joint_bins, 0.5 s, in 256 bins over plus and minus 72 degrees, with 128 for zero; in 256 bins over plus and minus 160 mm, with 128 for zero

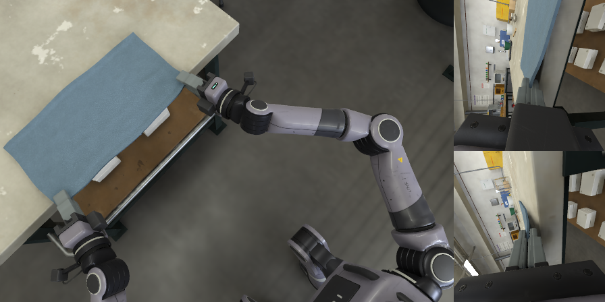R joints 97 34 -86 74 -144 40 149, 736 -204 862, 97 12 -22, -22 -2 -97, 6. L joints 98 32 -87 75 -146 42 152, 731 180 863, 97 -13 -22, -22 3 -98, 3. Torso joints 51. Camera 428 -18 1521, 16 -18 -97, -74 -67 0

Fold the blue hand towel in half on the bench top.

142 127 133 129 136 137 121 0 144 127 131 127 138 137 122 0 128
